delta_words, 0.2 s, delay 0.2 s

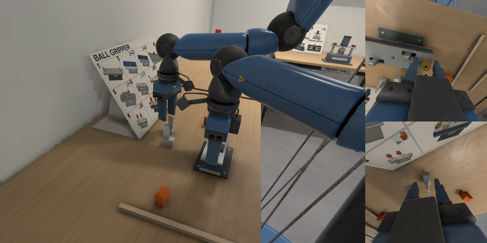R -32 353 618, 0 100 0, 54 0 84, 42. L 99 334 396, 0 100 -2, -29 -1 -96, 39. Base. Camera 426, 3 52 85, 100 -6 0

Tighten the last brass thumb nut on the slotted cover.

R right 0 L right 0 close 3
